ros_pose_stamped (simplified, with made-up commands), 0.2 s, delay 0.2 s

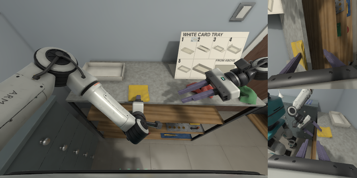R 406 -228 1009, 2 79 -61, 100 -3 -1, 36. L 444 -28 866, 77 -7 -63, -64 1 -77, 101. Base. Head 0 49. Camera 148 0 1352, 66 0 -75, 0 -100 0
right_pose: {position: {x: 0.4061, y: -0.2282, z: 1.0085}, orientation: {x: -0.644, y: -0.626, z: -0.313, w: 0.309}}
right_gripper: {position: 0.0363}
left_pose: {position: {x: 0.4443, y: -0.0277, z: 0.8665}, orientation: {x: -0.625, y: 0.653, z: -0.321, w: 0.282}}
left_gripper: {position: 0.1007}
base: {forward: 0.0000, left: 0.0000, turn_left: 0.000}
head: {pan: 0.000, tilt: 0.848}

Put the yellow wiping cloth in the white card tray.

right_pose: {position: {x: 0.4062, y: -0.2282, z: 1.0086}, orientation: {x: -0.644, y: -0.626, z: -0.314, w: 0.309}}
left_pose: {position: {x: 0.4396, y: -0.0275, z: 0.8656}, orientation: {x: -0.627, y: 0.654, z: -0.319, w: 0.279}}
left_gripper: {position: 0.0999}
head: {pan: 0.003, tilt: 0.847}
